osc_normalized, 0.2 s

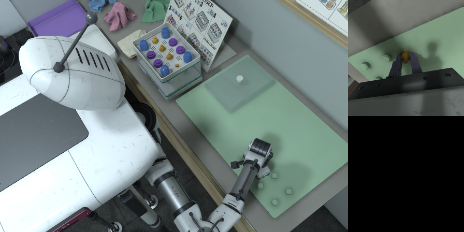R 551 -231 38, 0 -1 -100, 15 99 -1, 23. Base. Camera 175 -487 1261, 19 47 -86, 83 -55 -12

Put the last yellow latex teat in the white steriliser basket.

[0.005, 0.157, 0.182, 0.000, -0.002, -0.032, 1.00, 0.000, 0.000, 0.000]
